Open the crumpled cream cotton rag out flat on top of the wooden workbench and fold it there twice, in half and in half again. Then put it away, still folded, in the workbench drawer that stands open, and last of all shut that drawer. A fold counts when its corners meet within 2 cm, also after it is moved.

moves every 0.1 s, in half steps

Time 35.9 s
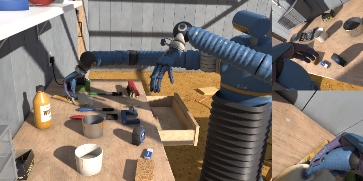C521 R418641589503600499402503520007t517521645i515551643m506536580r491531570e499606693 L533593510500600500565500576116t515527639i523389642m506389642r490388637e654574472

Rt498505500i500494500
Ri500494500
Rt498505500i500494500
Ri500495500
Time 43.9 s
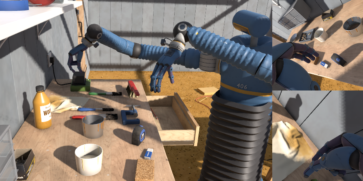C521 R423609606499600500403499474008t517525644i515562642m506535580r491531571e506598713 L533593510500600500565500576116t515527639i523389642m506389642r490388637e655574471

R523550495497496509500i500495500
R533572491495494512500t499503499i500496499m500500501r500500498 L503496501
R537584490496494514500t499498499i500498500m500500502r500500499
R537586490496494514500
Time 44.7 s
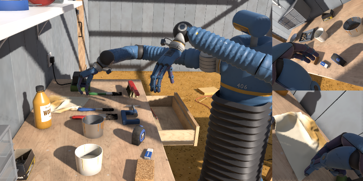C521 R433641603484599494407483468004t517528644i515559642m506535581r491532571e513603727 L533593510500600500565500576116t515527639i523389642m506389642r490388637e655574472

R504532499
R499518504 L504496499
R490506516
R477498533t498497499 L504496501
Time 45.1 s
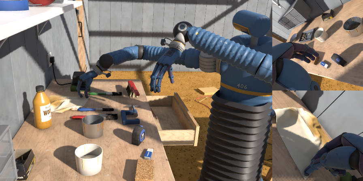C521 R431645605484599494407483468004t517528644i515558642m506535581r491532571e514603728 L533593510500600500565500576116t515527639i523389642m506389642r490388637e655574471

R464498558
R457498575t497496500
R465498572t496495500m501499500
R477494554t496494500
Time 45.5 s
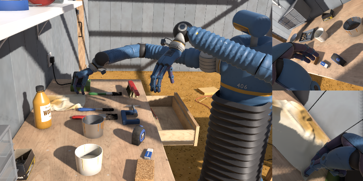C521 R423645618484599494407483468006t516525644i515558642m506534580r491532571e518601735 L533593510500600500565500576116t515527639i523389642m506389642r490388637e655574472

R490478528t496493500i500502500
R498456507502502499500t497493500i500503500
R507422489503504495500t498497500m500501500 L504496499
R512400479503508491500t499502500i500498500
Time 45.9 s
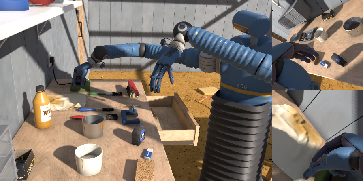C521 R423634619487599495406486470011t515521645i515561642m506533581r491532571e518601735 L533593510500600500565500576116t515527639i523389642m506389642r490388637e655574471

R517394463505512488500i500497499e460500441
R521400447504514486500t500504500i500495499m500501498r500500497e451494421
R524408431504516486500t500501499i500499500m500501501r501500500
R525422427505518488500t500502499i500497499m500501500r500500499
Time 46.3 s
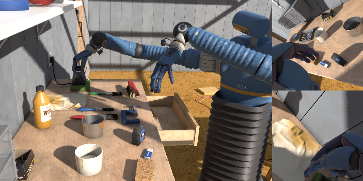C521 R428615607497600499402496480006t516525644i515558642m506534580r492531569e509600721 L533593509500600500565500576116t515527639i523389642m506389642r490388637e655575471

R521440436503514491500t499500499i499501501m500500502r500500502 L503494501
R516458457503510495500m500500501
R508474480r500500501
R506488494500502500500i500499500m500500501 L503496503
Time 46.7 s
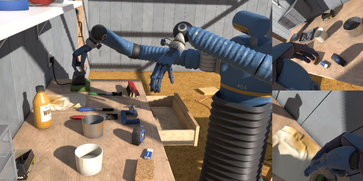C521 R430608600500600500401500486004t517527644i515559643m506534581r491532571e504598708 L533593510500600500565500576116t515527639i523389642m506389642r490388637e654574471

hold
hold
R504512492
R506530481t499494499i500503500 L504496499
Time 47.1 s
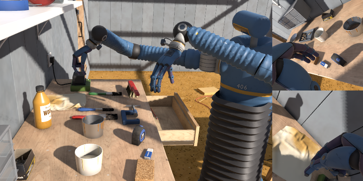C521 R430610598500600500401500487004t517527644i515558643m506534581r491532571e504598708 L533593510500600500565500576116t515527639i523389642m506389642r490388637e654574472

R512552467499500498500t499490498i500507499
R516570457501500496500
R516582451i500504500e491518473
R517584448499500498500m500500501e492520475
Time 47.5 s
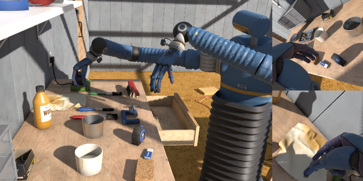C521 R433626589502600500401502487010t517524644i515565642m506534581r491532571e502602704 L532593510500600500565500576116t515527639i523389642m506389642r490388637e654574472

R517578455499500498500e493522477
R514578464e493526477
R507560477499500498500e495518485
R506548492
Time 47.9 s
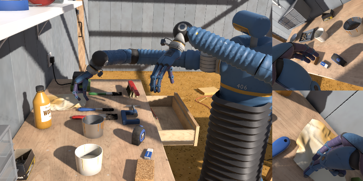C521 R435642583504600500401504487011t517524644i515565643m506534581r491532571e501605701 L533593509500600500565500576116t515527639i523389642m506389642r490388637e654574472

R506536498
R504520499
R503506501 L503496501
Rt498493499
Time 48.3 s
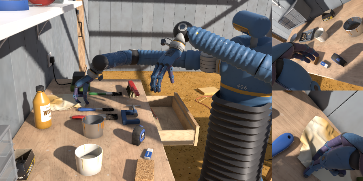C521 R435646582504600500401504487010t517524644i515565642m506534581r491532571e501607701 L533593510500600500565500576116t515527639i523389642m506389642r490388637e654574471

hold
Rt498502499i500499500
Rt499505499i500496500m500500499
R504502499
Rt499505500
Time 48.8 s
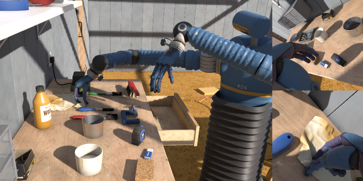C521 R435646582503600500401503487005t517528644i515562642m506535581r491532571e501607701 L533593510500600500565500576116t515527639i523389642m506389642r490388637e654574472

Rt498505500i500497501
Ri500497501
Ri500496500
R504502501t499503499i500495500
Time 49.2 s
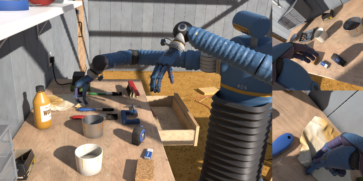C521 R435646582504600500401503487001t516531644i515558642m506535580r491532571e501607701 L533593510500600500565500576116t515527639i523389642m506389642r490388637e654574472

Rt499503499
Rt499504499i500496500
Rt499505499i500496500
Rt499505499
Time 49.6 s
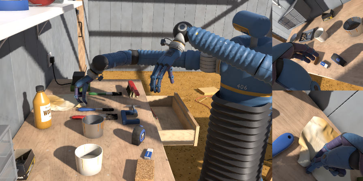C521 R435646582504600500401504487000t516534644i516553641m506535580r491532571e501607701 L533593510500600500565500576116t515527639i523389642m506389642r490388637e654574472

Rt499505499i500497501
Rt498505499i499497501
hold
Rt499505499i500502500
Rt500507499i501494497m500499499r500500499
Rt500519498i502483493m501500496r500501497
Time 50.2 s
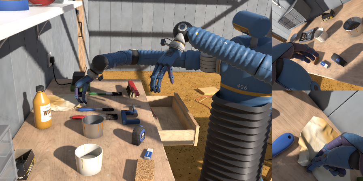C521 R435646582504600500401504487000t516537643i515552642m506535580r491532570e501607701 L533593510500600500565500576116t515527639i523389642m506389642r490388637e654574472

Rt501529494i504473487r500500496
Rt502532493i505472485m500500496r500500496
Rm500500496r500501496
Rr500501496
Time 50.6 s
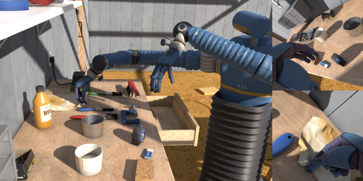C521 R435646582504600500401504487000t516537643i514551642m506536578r491533565e501607701 L533593510500600500565500576116t515527639i523389642m506389642r490388637e654574472

Rm500500496r500501497
Rr500501497
Rm500500496r500501497
R504498501r500501497
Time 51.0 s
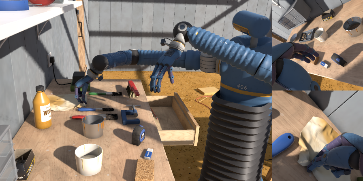C521 R435646582504600500401504487000t516537643i514551642m506536578r491534561e501607701 L533593510500600500565500576116t515527639i523389642m506389642r490388637e654574472

R506488500r500501497
R508472499501498502500m500500496r500501498
R512446498499498504500r500502498
R516432499500500506500
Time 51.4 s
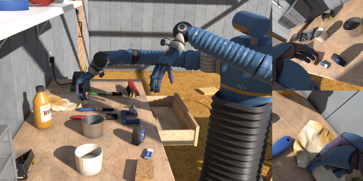C521 R436639582502600500401502486000t516537643i514551642m506536577r491536558e501606701 L532593510500600500565500576116t515527639i523389642m506389642r490388637e654574472

R514440498
R511458496501500502500
R506476498
hold
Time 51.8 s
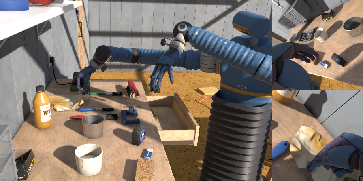C521 R438632582500600500401500486000t516537643i514551642m506536577r491536557e501604700 L533593510500600500565500576116t515527639i523389642m506389642r490388637e654574472

hold
hold
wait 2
R507506502500502500500
R510520505
